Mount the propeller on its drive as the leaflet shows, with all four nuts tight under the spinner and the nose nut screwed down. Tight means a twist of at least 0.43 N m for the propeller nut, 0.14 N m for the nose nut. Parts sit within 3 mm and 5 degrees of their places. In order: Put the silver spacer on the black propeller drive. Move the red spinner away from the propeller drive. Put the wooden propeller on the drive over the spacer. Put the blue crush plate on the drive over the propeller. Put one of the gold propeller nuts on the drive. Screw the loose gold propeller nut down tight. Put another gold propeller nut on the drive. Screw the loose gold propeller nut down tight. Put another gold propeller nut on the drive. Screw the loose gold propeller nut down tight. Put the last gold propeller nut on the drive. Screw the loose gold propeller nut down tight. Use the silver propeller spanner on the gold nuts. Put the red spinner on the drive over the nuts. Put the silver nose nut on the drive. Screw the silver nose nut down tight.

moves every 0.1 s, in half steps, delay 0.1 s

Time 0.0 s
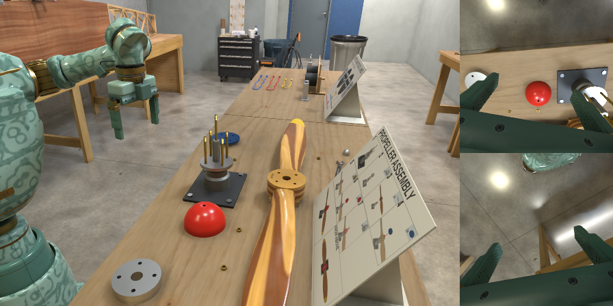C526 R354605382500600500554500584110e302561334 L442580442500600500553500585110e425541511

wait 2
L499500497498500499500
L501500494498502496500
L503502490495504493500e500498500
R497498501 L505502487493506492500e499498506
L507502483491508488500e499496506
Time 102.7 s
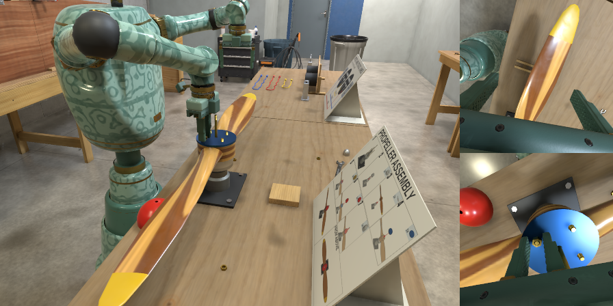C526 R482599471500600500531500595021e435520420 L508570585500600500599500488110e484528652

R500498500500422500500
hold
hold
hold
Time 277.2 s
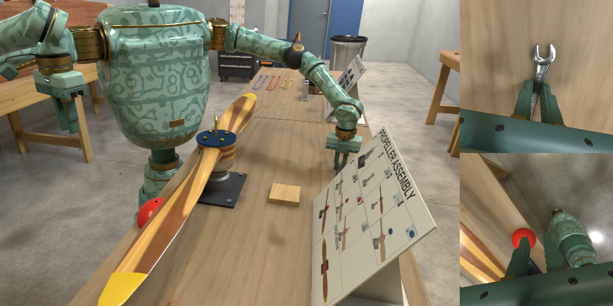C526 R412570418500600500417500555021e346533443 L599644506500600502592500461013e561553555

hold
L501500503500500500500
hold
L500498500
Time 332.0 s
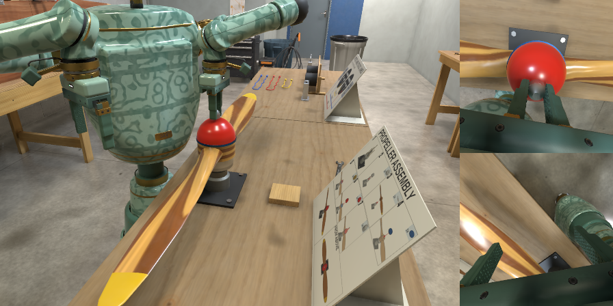C526 R430570405500600500428500569109e359530404 L490583476500600500454500411023e548512516

L500500500500624500500
L500500500500624500500
L500500500500624500500e493482501
L500500500500624500500
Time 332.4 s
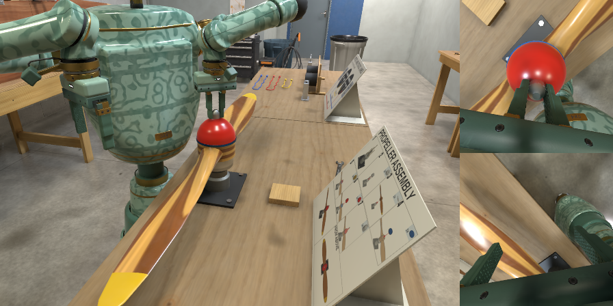C526 R430570405500600500428500569109e359530404 L490583476500600500402500479023e547509516

L500500500500626500500
L498500499500626500500
L498500499500624500500
L498500499500626500500
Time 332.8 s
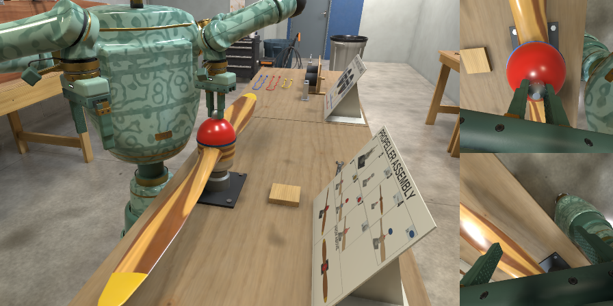C526 R430570405500600500428500569109e359530404 L490583476500600500423500564023e546506516

L498500499500626500500e493484501
L498500499500626500500
L498500499500626500500
L497500501500626500500
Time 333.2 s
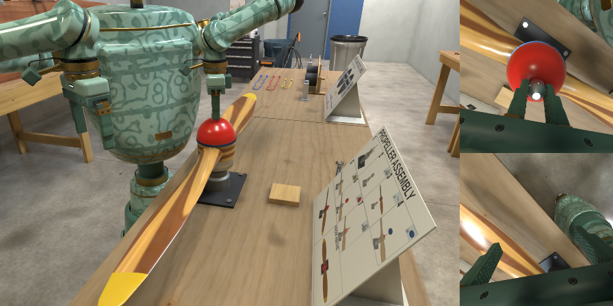C526 R430570405500600500428500569109e359530404 L490583475500600500502500600023e544503516

L497500501500626500500
L497500501500626500500
L498502499500626500500
L498500499500624500500
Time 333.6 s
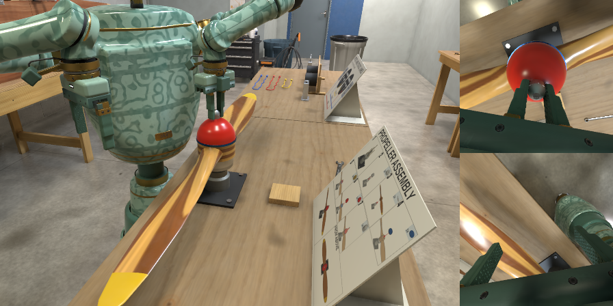C526 R430570405500600500428500569109e359530404 L490583475500600500586500551023e544502517

L498500499500608500515e492490498
L498500499500526500510
L500500500500434500500
L501500503500384500500
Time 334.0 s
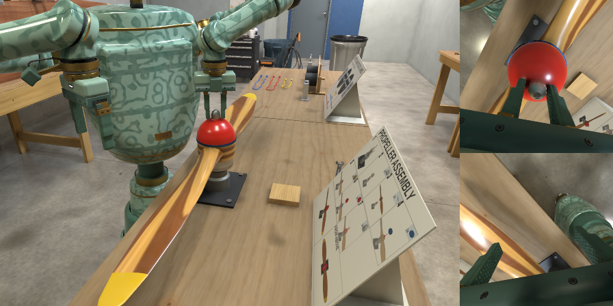C526 R430570405500600500428500569109e359530404 L490583475500600500598500521033e543500516

L501498503500374500500
L499498502500374500500
L499498502500374500500e502502501
L500498500500374500500
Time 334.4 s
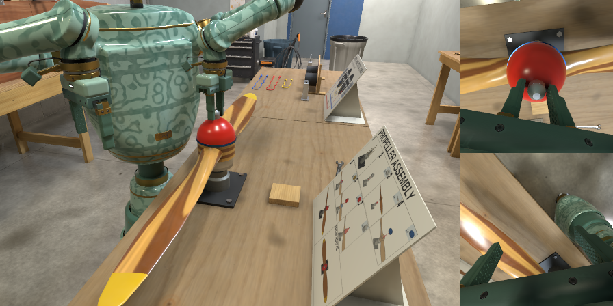C526 R430570405500600500428500569109e359530404 L490583475500600500535500594033e544503516

L500498500500374500500
L499500502500376500500
L499498502498376499500
L499498502498376499500
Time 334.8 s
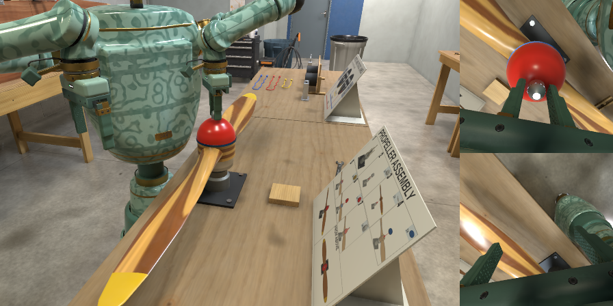C526 R430570405500600500428500569109e359530404 L490583475500600500458500591033e545504516

L499498502500374500500
L500500500500374500500e504508500
L502500501500376500500
L500500500498374499500
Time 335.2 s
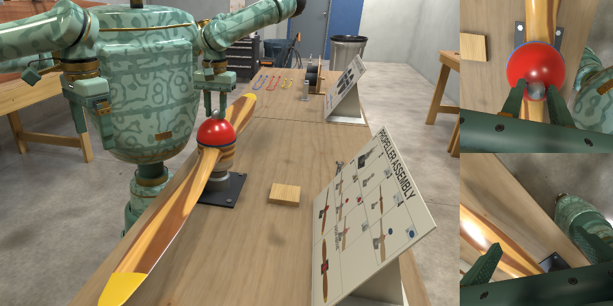C526 R430570405500600500428500569109e359530404 L490583476500600500403500524033e546506516

L500500500498376499500
L500500500500376500500
L500500500500376500500e504512498
L500500500500374500500
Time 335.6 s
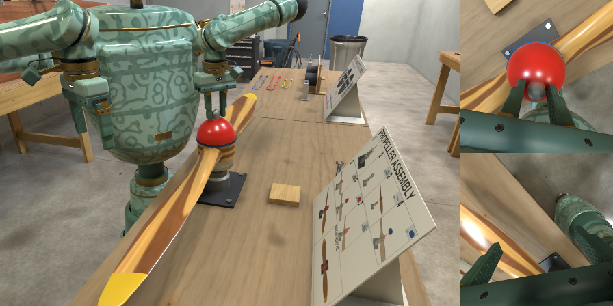C526 R430570405500600500428500569109e359530404 L490583475500600500428500431033e547510516

L499500502500376500500
L499500502500376500500
L499500502500376500500
L500500500500374500500e506512501
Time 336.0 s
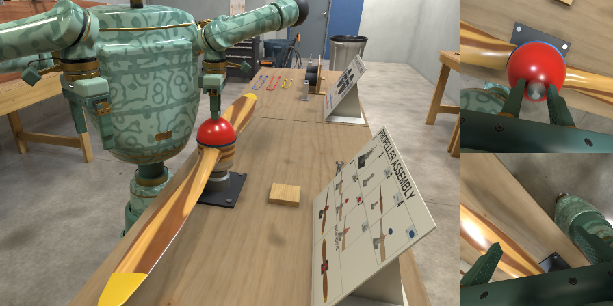C526 R430570405500600500428500569109e359530404 L490583475500600500498500400033e548512516

L500500500500384500500
L499500502500426500500
L499500502500470500500
hold
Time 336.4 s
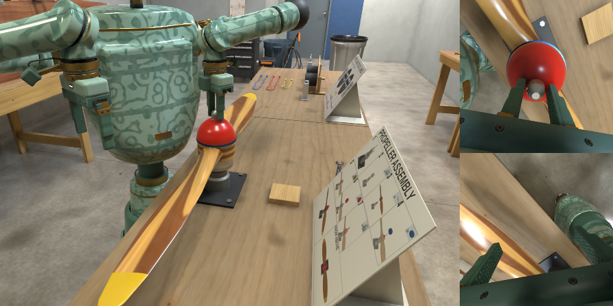C526 R430570405500600500428500569109e359530404 L490583475500600500560500420033e549515516

hold
L500500500500548500483
L500500500500596500500
L501498498500620500500
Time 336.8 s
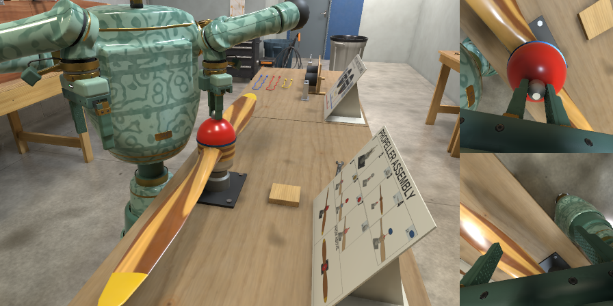C526 R430570405500600500428500569109e359530404 L490583476500600500543500410025e549515516

L501498498500622500500
L500498500498620499500
L500498500498620499500e494478503
L500498500500618500500
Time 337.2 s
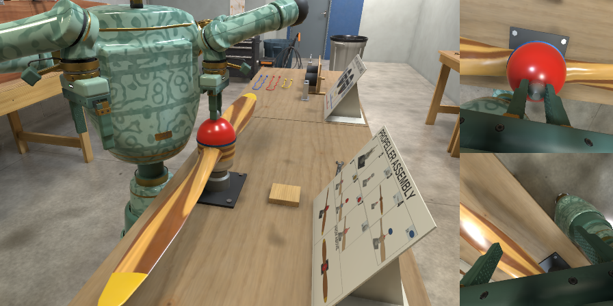C526 R430570405500600500428500569109e359530404 L490583476500600500459500409025e548512516

L500498500500620500500
L500498500500618500500
L500498500500620500500
L500498500500618500500e495484502
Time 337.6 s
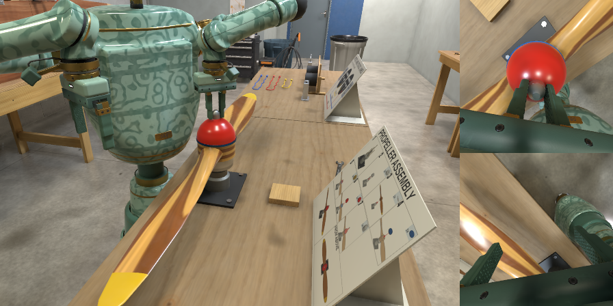C526 R430570405500600500428500569109e359530404 L490583476501600500404501472025e547509516

L500498500500618500500
L500498500500618500500
L500498500500618500500
L500498500500620500500
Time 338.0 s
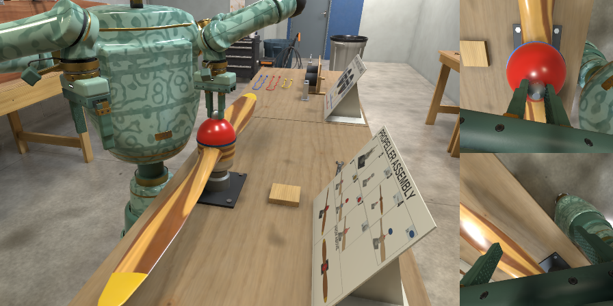C526 R430570405500600500428500569109e359530404 L490583476500600500415501553025e546506516

L500498500500622500500e491486500
L500498500500620500500
L500498500500620500500
L500498500500618500500
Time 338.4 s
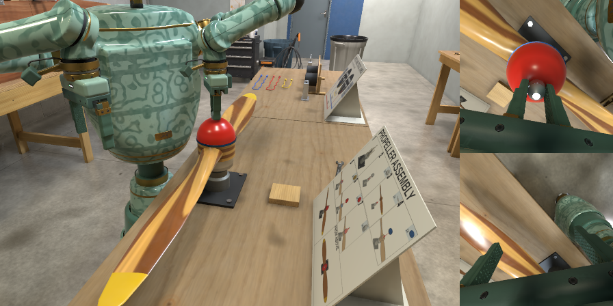C526 R430570405500600500428500569109e359530404 L490584475500600499486501599025e545504517

L500498500500620500500
L500498500501620498500
L500498500501618498500
L500498500500618500500e493486501
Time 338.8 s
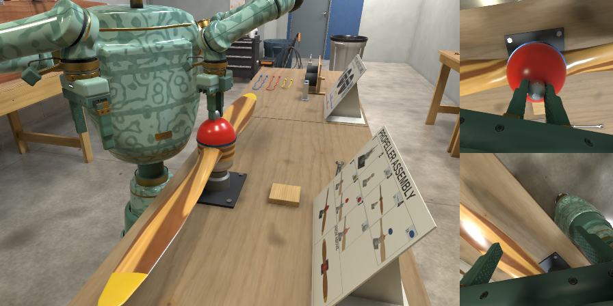C526 R430570405500600500428500569109e359530404 L490584475500600500566500575025e544502517

L500498500500604500515
L500498500501522498508
L500500500501434498500
L500500500500386500500
